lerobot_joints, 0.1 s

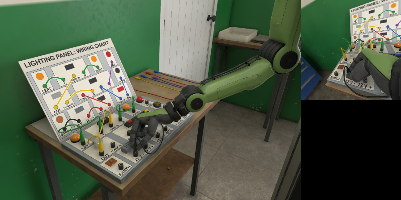R joints -7 -1 77 -15 59, 496 -123 878, 49 53 -69, 72 -69 -1, 0, tips 16 38 124, 17 58 126, 7 45 63, -10 44 56. Torso joints 923. Camera 557 438 1332, -16 -87 -47, -98 17 1
{"j1.pos": -6.6, "j2.pos": -1.1, "j3.pos": 77.2, "j4.pos": -14.8, "j5.pos": 59.4, "grip.pos": 0, "thumb_x.pos": 15.6, "thumb_y.pos": 37.6, "thumb_z.pos": 124.1, "index_x.pos": 16.9, "index_y.pos": 58.4, "index_z.pos": 125.7, "middle_x.pos": 6.6, "middle_y.pos": 45.1, "middle_z.pos": 62.6, "ring_x.pos": -10.0, "ring_y.pos": 43.7, "ring_z.pos": 55.9, "t1.pos": 923.4}

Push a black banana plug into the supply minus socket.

{"j1.pos": -5.9, "j2.pos": -1.0, "j3.pos": 75.1, "j4.pos": -13.6, "j5.pos": 59.5, "grip.pos": 0, "thumb_x.pos": 18.7, "thumb_y.pos": 65.3, "thumb_z.pos": 111.3, "index_x.pos": 20.7, "index_y.pos": 31.3, "index_z.pos": 112.5, "middle_x.pos": 6.6, "middle_y.pos": 45.0, "middle_z.pos": 63.4, "ring_x.pos": -9.9, "ring_y.pos": 43.2, "ring_z.pos": 55.4, "t1.pos": 923.2}
